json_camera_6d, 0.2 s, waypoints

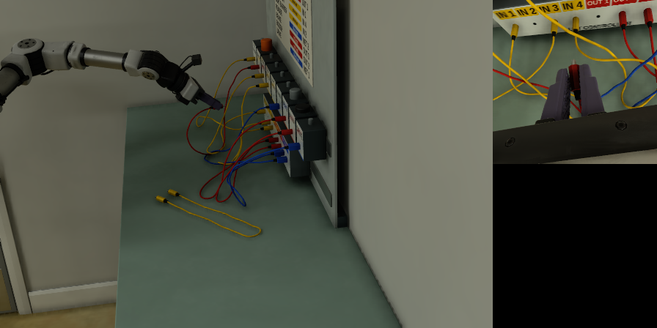R -88 -173 2006, 77 44 47, 30 40 -87, 12. Base. Camera 871, -6 -90 -43
{"arm": {"position": [-0.088, -0.173, 2.006], "rotation": [0.569, -0.803, -0.177, 0.299, 0.402, -0.865], "gripper": 0.012}, "base": [0.000, 0.000, 0.000]}

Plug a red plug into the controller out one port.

{"arm": {"position": [-0.039, -0.146, 2.004], "rotation": [0.585, -0.771, -0.252, 0.161, 0.415, -0.896], "gripper": 0.000}, "base": [0.000, 0.000, 0.000]}
